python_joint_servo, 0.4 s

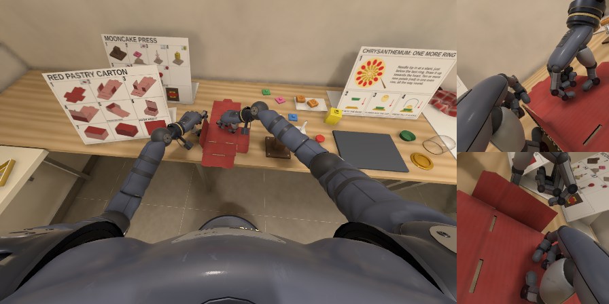R joints 43 15 -52 67 71 -50 -43, 594 14 1, 8 17 -98, 36 91 19, 8, tips 17 31 106, 18 63 108, 6 44 74, -10 40 66, -21 39 60. L joints 10 22 -18 98 49 -35 -21, 581 117 51, 40 -35 -85, -73 43 -53, 25, tips 18 -19 106, 16 -75 107, 6 -44 74, -10 -40 66, -22 -39 60. Torso joints 719. Base. Camera 115 1 613, 50 0 -87, 0 -100 0
right.servo_j([0.759, 0.266, -0.911, 1.175, 1.246, -0.865, -0.749])
right.gripper.move(0.008)
right.move_thumb(0.017, 0.031, 0.106)
right.move_index(0.018, 0.063, 0.108)
right.move_middle(0.006, 0.044, 0.074)
right.move_ring(-0.010, 0.040, 0.066)
right.move_little(-0.021, 0.039, 0.060)
left.servo_j([0.181, 0.383, -0.321, 1.716, 0.857, -0.612, -0.366])
left.gripper.move(0.025)
left.move_thumb(0.018, -0.019, 0.106)
left.move_index(0.016, -0.075, 0.107)
left.move_middle(0.006, -0.044, 0.074)
left.move_ring(-0.010, -0.040, 0.066)
left.move_little(-0.022, -0.039, 0.060)
torso.move(0.719)
base.move(0.000, 0.000, 0.000)

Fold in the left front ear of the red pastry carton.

right.servo_j([0.745, 0.265, -0.907, 1.156, 1.264, -0.854, -0.782])
right.gripper.move(0.012)
right.move_thumb(0.018, 0.027, 0.106)
right.move_index(0.018, 0.063, 0.107)
right.move_ring(-0.010, 0.041, 0.066)
left.servo_j([0.060, 0.592, -0.352, 1.794, 1.175, -0.385, -0.623])
left.gripper.move(0.026)
left.move_thumb(0.017, -0.018, 0.106)
left.move_index(0.016, -0.075, 0.108)
